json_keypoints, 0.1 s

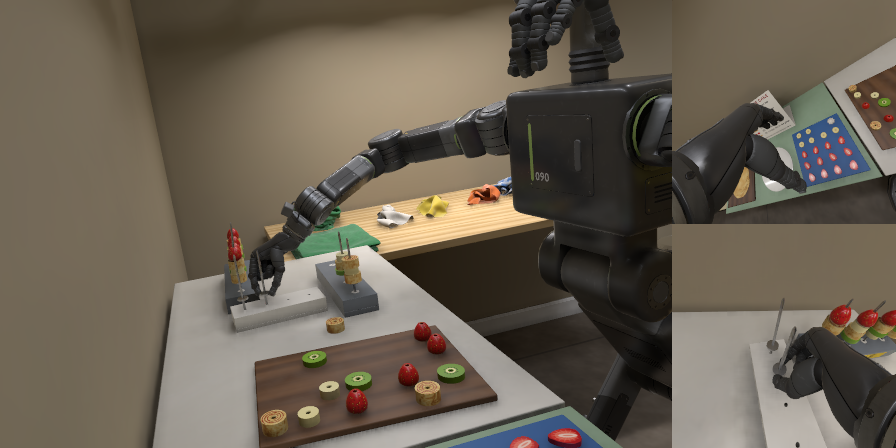R 554 -403 68, 29 29 -91, 76 -65 3, 9, tips 15 30 124, 15 64 125, 6 44 68, -10 40 59, -21 40 54. L 362 327 484, 0 0 -100, -100 1 0, 96, tips 15 12 123, 21 -106 124, 4 -106 125, -13 -107 122, -28 -104 102. Base. Camera 785 761 480, -33 -91 -23, -92 37 -13
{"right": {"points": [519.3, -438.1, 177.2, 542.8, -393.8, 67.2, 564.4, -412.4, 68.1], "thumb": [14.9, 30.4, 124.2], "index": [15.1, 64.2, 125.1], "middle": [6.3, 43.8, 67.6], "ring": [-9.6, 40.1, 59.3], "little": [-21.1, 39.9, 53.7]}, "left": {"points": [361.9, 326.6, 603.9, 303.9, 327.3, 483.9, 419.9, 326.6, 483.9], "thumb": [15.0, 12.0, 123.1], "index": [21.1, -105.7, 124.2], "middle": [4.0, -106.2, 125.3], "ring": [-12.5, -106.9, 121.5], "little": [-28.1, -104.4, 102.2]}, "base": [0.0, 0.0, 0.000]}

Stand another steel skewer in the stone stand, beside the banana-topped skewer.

{"right": {"points": [519.5, -438.5, 196.4, 546.4, -397.0, 86.6, 561.5, -410.1, 87.2], "thumb": [15.7, 40.6, 121.2], "index": [16.3, 53.6, 122.2], "middle": [6.3, 43.7, 65.0], "ring": [-9.6, 40.6, 57.6], "little": [-20.9, 40.4, 52.7]}, "left": {"points": [362.1, 326.6, 603.9, 304.1, 327.3, 483.9, 420.1, 326.6, 483.9]}, "base": [-0.2, -0.1, 0.000]}
